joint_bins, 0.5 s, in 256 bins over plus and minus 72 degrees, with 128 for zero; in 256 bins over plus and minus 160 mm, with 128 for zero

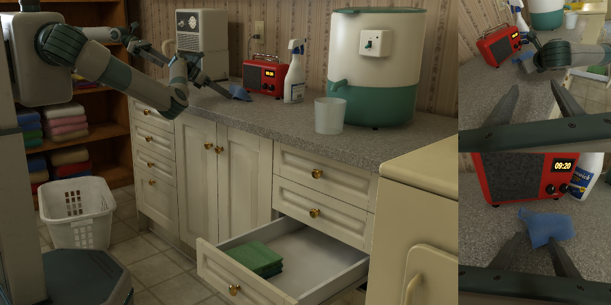R joints 55 3 -53 80 -10 -97 69, 828 -79 453, 74 -39 -56, -46 -89 0, 60. L joints 83 60 -83 118 88 -30 -1, 643 139 588, 47 -75 -47, -85 -53 0, 70. Torso joints 679. Camera -418 -1630 853, 59 74 -32, 78 -63 -1

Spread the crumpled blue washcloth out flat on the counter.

128 128 128 127 127 129 128 119 128 128 128 128 128 128 128 139 128
